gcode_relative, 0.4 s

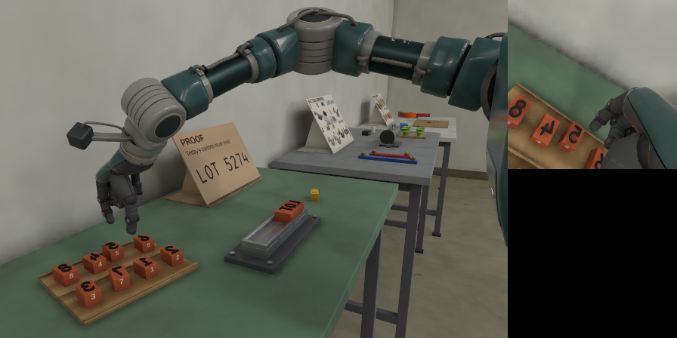R 640 92 987, 0 0 -100, 98 -20 0, 34, tips 15 13 124, 15 80 126, 6 44 74, -10 40 66, -22 39 60. Camera 156 481 1227, 47 -84 -25, -87 -48 -1

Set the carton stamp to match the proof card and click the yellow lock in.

G91 G1 X5.1 Y3.0 Z-5.5 A-0.3 B0.1 C-0.3 S33.9
